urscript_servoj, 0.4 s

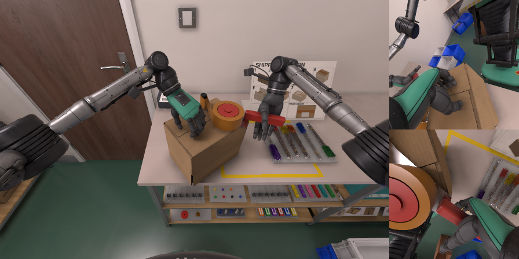R joints 65 30 -52 55 73 -115 38, 471 -228 1022, -84 28 -47, 44 -15 -88, 96, tips 15 -12 123, 21 106 124, 4 107 125, -13 107 121, -28 105 102. L joints 66 23 -62 75 -81 92 97, 465 28 1038, 6 -3 -100, 62 78 1, 41, tips 15 -19 124, 20 -75 125, 4 -76 125, -13 -77 121, -28 -79 109. Torso joints 373. Base. Head 0 45. Camera 90 0 1432, 69 0 -72, 0 -100 0
servoj([1.1259, 0.5216, -0.9057, 0.9621, 1.2671, -2.0138, 0.6710]) # right
rq_move(0) # right
set_thumb([0.015, -0.012, 0.123]) # right
set_index([0.021, 0.106, 0.124]) # right
set_middle([0.004, 0.107, 0.125]) # right
set_ring([-0.013, 0.107, 0.121]) # right
set_little([-0.028, 0.105, 0.102]) # right
servoj([1.1606, 0.4030, -1.0816, 1.3028, -1.4175, 1.6010, 1.7014]) # left
rq_move(145) # left
set_thumb([0.015, -0.019, 0.124]) # left
set_index([0.020, -0.075, 0.125]) # left
set_middle([0.004, -0.076, 0.125]) # left
set_ring([-0.013, -0.077, 0.121]) # left
set_little([-0.028, -0.079, 0.109]) # left
set_torso([0.373])
set_base([0.000, 0.000, 0.0000])
set_head([-0.0004, 0.7857])

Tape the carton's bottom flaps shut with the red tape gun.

servoj([1.1095, 0.5301, -0.8968, 1.0061, 1.2749, -2.0179, 0.7022]) # right
servoj([1.1582, 0.4021, -1.0847, 1.2988, -1.4219, 1.5984, 1.6964]) # left
rq_move(143) # left
set_index([0.021, -0.075, 0.125]) # left
